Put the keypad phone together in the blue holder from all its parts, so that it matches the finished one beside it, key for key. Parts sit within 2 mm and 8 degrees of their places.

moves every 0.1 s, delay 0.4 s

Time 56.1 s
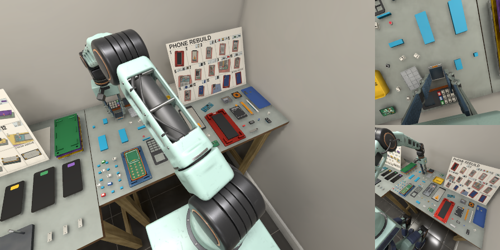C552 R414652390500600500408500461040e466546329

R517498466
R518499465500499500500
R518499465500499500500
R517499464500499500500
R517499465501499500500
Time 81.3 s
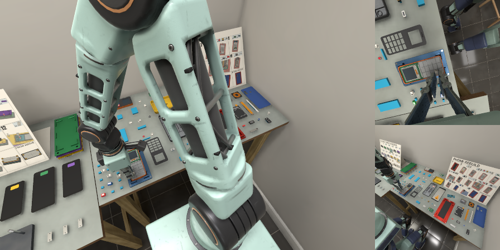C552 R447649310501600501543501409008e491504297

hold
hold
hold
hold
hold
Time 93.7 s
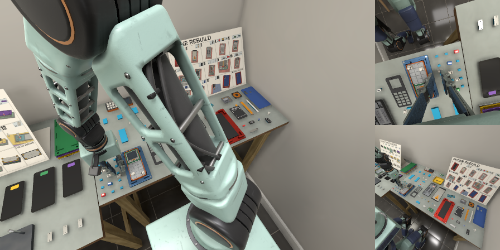C552 R433646312501600500411501455022e481506289

R499511500
R500506500
hold
hold
hold
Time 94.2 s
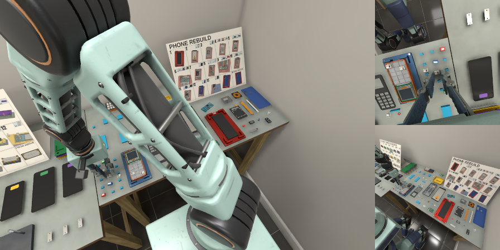C552 R424652312501600500411501454022e472511291

R500499500500500500488
hold
hold
hold
hold
hold
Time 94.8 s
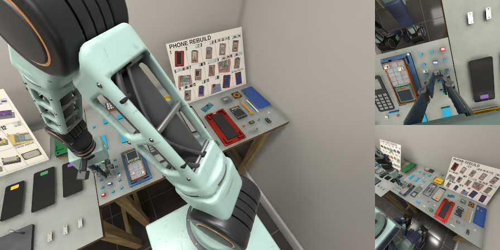C552 R424653312500600500411500454015e471512291

R500495500
R501488500
R505482500
R510481501
R521488503
R532496504499501499500
R537500505
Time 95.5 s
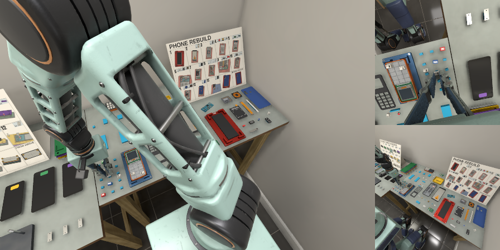C552 R424650312500600500411500454013e473511291

R537500505500501500500
R537501504
R537501504500501499500
R532502504500502499500
R524504503
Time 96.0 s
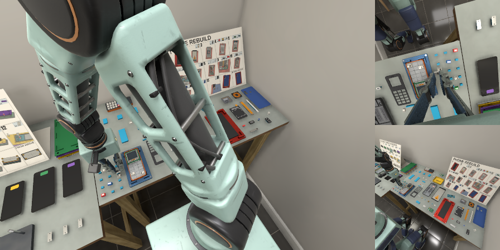C552 R435645314500600499411500455013e483505289

R513507502
R505508501
R501506500
hold
hold
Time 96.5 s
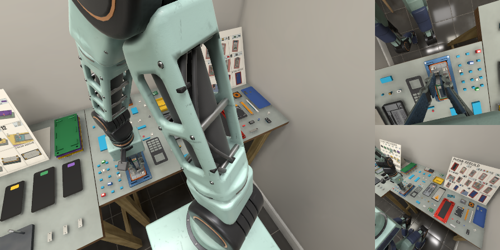C552 R454646316500600499410500457013e491501289

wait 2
R499500500
hold
R500501500
hold
R500501500
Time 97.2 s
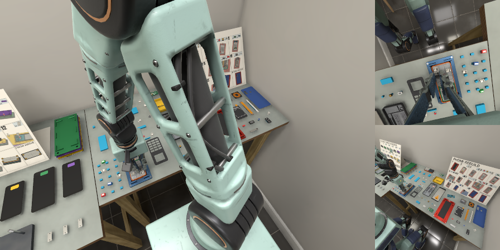C552 R455649316501600500410500457013e490502290

hold
hold
hold
hold
hold
R500501500500500500515
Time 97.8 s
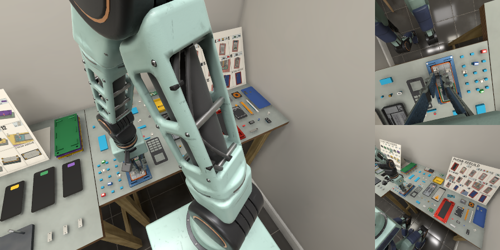C552 R455649316501600500410500457013e489503290

R500501500500500500504
R500500500
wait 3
R500495501
R500490502500501500500
R500491505500506500500
R501495508500511500500
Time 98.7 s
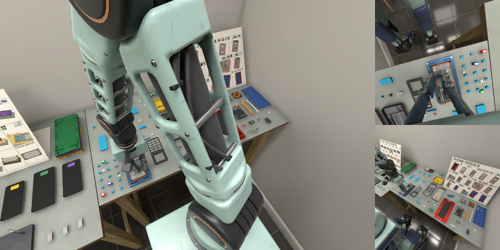C552 R455649316501600500410500457018e489503291

R501498512500514500500
R501500513500516500500
R502501513500517500500
R502500514500517500500
R502500514500517500500
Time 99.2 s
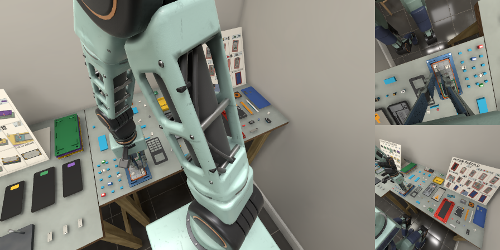C552 R455646318500600500406500465018e491501289

R502501514500518500500
R502501514500517500500
R501500514500517500500
R502500514501517500500
R502501513501517500500
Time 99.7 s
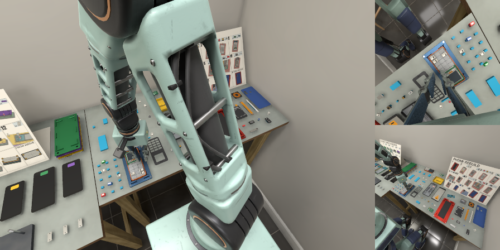C552 R456646326500600499400500495018e490503291

R502501513500517500500
R502500514500517500500
R502500515500517500500
R501500514500516500504
R501500514500517500500
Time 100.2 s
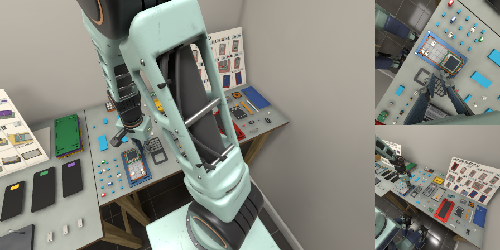C552 R457646333500600499404500528018e488504294

R501500513500517500500
R502501513500517500497
R502501514501517500500
R502500514501517500500
R501500513500517500500
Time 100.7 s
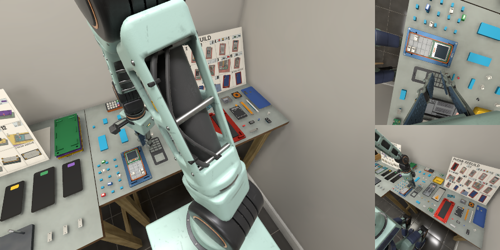C552 R458646341500600499418500557021e486506296

R502500514500517499500
R502500514500517500500
R502500513500516500500
R502501514500517500500
R501501514500517500500
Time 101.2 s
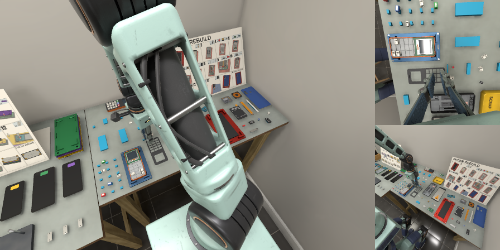C552 R459646348499600499440500580019e483508299

R501501513501517500500
R502501513501517500500
R501502512500516500500
R502508509500511500500
R501513506500507500500
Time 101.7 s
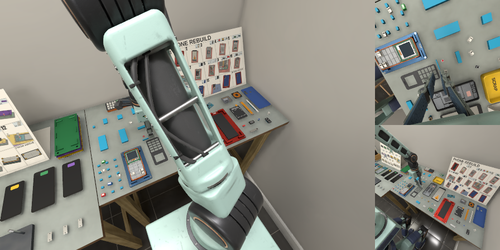C552 R460647356499600499468501595019e480511302

R500514503
R499512501
R500507500
hold
hold
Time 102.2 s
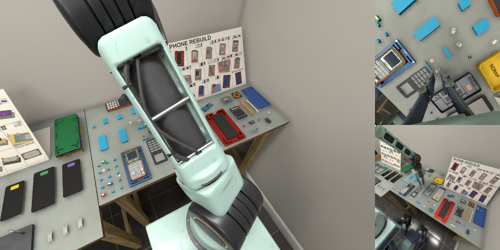C552 R460650362499600499492501600019e476515305

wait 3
R501500500
R501501500
R501503500
hold
R500502501
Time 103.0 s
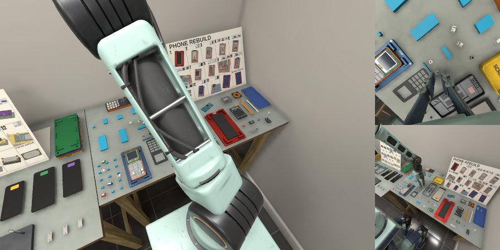C552 R460653362499600499493501600019e475516307

R500502501
R500502500
hold
hold
hold
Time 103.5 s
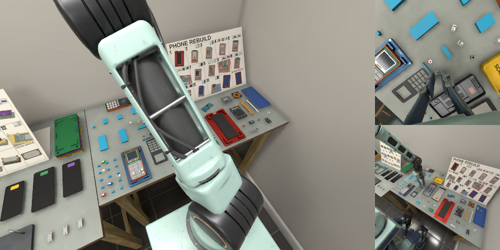C552 R461654362499600499493501600019e475517307

R500500500500500500491
hold
hold
hold
hold
hold
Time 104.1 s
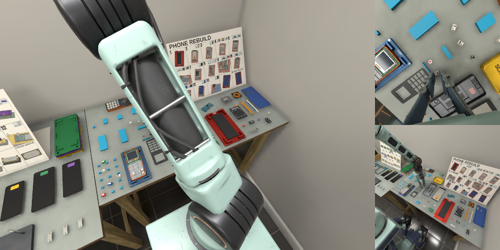C552 R461655362499600499493501600015e475517308

R500501500500500500507
hold
hold
hold
R500501500
hold
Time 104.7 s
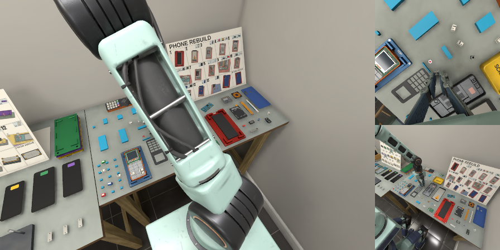C552 R461654362499600499493500600016e475517308

R500501500
hold
hold
hold
R500500500500500500491
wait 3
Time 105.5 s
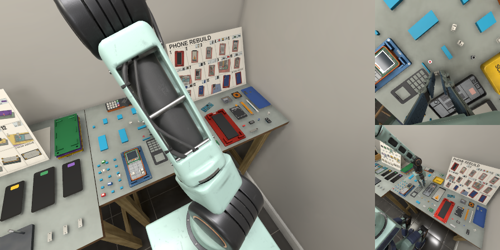C552 R461655362499600499493500600018e475517308

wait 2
R500495500
R500488500
R500480498
R500477496500498500500
R499483494500492500500
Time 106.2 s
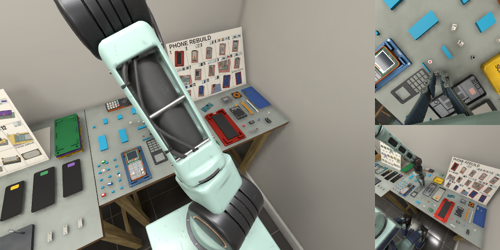C552 R461655362499600499493500600013e475517308

R498493492500487499500
R498499490500484499500
R498500488500484500500
R498499487500484500500
R498500487499484500500
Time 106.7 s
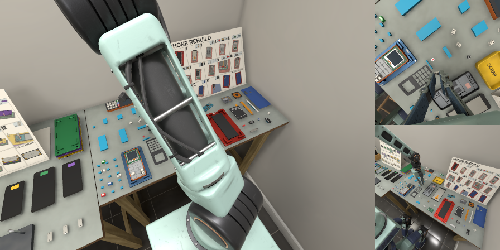C552 R461646360499600500487500599013e478512303

R498501487499484500500
R498500488500483500500
R498499488500483500500
R498500488500484500500
R498500488499484500500
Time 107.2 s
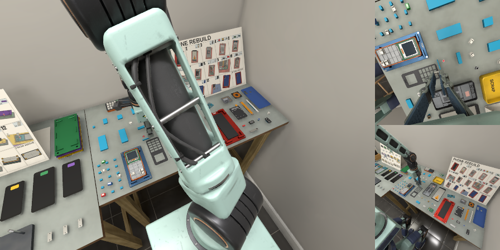C552 R459645355500600500461500592013e481510300

R498500487499484500500
R498500488500484500500
R498500488500484500500
R497500488500484500500
R498500488500484500500
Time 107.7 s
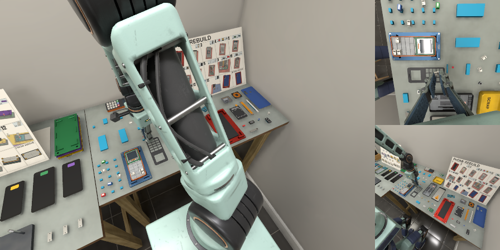C552 R458645347500600499433500574013e483507298

R498500487499484500500
R498500488499484500500
R498500488500484500500
R498500488500483500500
R498500487500483500500
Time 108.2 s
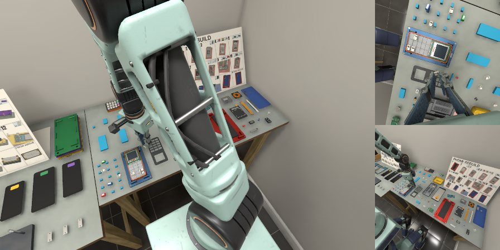C552 R457645340500600500413500550013e486506295

R498500487500484500500
R497500487500484501500
R498500488499484500500
R499500488499484500500
R498500488500484500500
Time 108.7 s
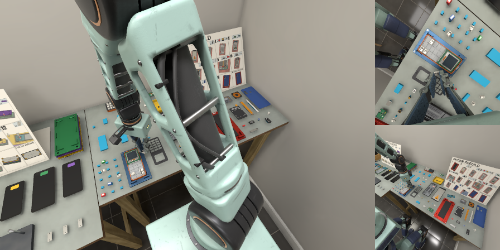C552 R456646334501600499402501521013e488504294

R498500487500483500500
R498500487500483500500
R498500488500484500500
R498501489500485500500
R498502490499487500500
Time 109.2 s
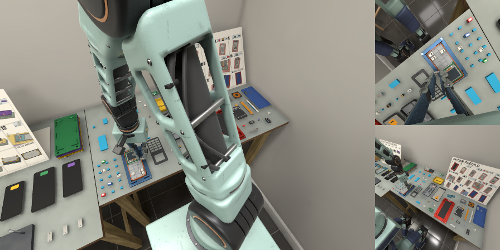C552 R455645328500600499400500494013e490503292

R499503492499489500500
R499506495500494500500
R500508498
R500506500
R500502500
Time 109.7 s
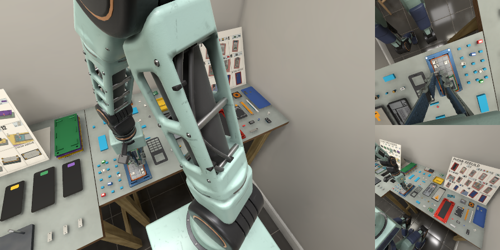C552 R454646321501600499408500462013e491502290

hold
hold
hold
R500501500
hold
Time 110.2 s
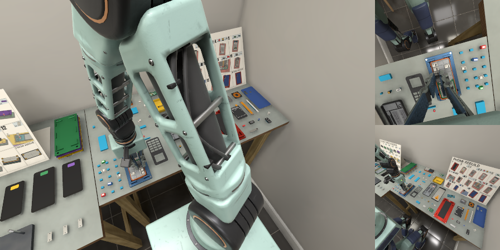C552 R454649319501600499410500457013e489503292

R500502500
hold
R500502500
hold
hold
hold
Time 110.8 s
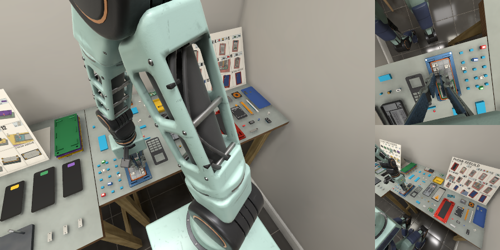C552 R454649319501600499410500457013e488503292

hold
hold
R500500500500500500515
R500500500500500500504
hold
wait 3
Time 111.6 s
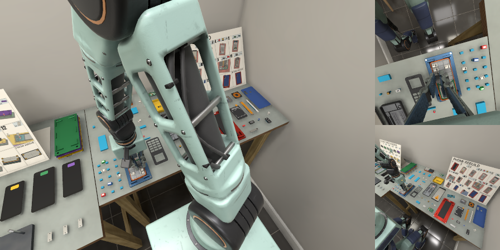C552 R454649319501600499410500457014e488503292

R500494501
R500489503
R499490510500505500500
R498495519500510500500
R497499526500514500500
R496500530500516500500
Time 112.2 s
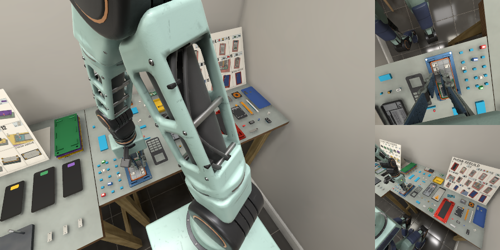C552 R454648319501600500410500457017e489503292

R496500531500517500500
R495501531500516500500
R496501530500516500500
R496501530501516500500
R496500530501516500500
